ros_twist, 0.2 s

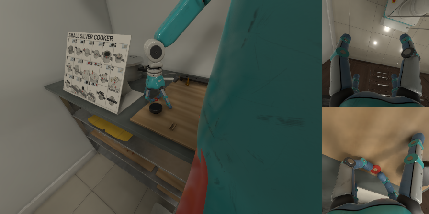R 352 -430 9, -1 0 -100, 26 97 0, 19, tips 0 -17 111, 91 0 113, 0 15 111, -81 0 119. L 301 298 158, 0 0 -100, -50 -87 0, 126, tips 0 73 123, 73 0 123, 0 -73 123, -73 0 123. Base. Head -60 38. Camera 119 -75 298, 39 -68 -62, -87 -50 0

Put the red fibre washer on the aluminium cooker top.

right_twist: {linear: {x: -0.001, y: 0.001, z: 0.021}, angular: {x: 0.01, y: 0.04, z: 0.00}}
right_gripper: {position: 0.004}
right_thumb: {thumb_x: 0.000, thumb_y: 0.000, thumb_z: 0.000}
right_index: {index_x: 0.000, index_y: 0.000, index_z: 0.000}
right_middle: {middle_x: 0.000, middle_y: 0.000, middle_z: 0.000}
right_ring: {ring_x: 0.000, ring_y: 0.000, ring_z: 0.000}
left_twist: {linear: {x: 0.000, y: 0.000, z: 0.000}, angular: {x: 0.00, y: 0.00, z: 0.00}}
left_gripper: {position: 0.126}
left_thumb: {thumb_x: 0.000, thumb_y: 0.000, thumb_z: 0.000}
left_index: {index_x: 0.000, index_y: 0.000, index_z: 0.000}
left_middle: {middle_x: 0.000, middle_y: 0.000, middle_z: 0.000}
left_ring: {ring_x: 0.000, ring_y: 0.000, ring_z: 0.000}
cmd_vel: {linear: {x: 0.000, y: 0.000}, angular: {z: 0.00}}
head: {pan: 0.00, tilt: 0.00}
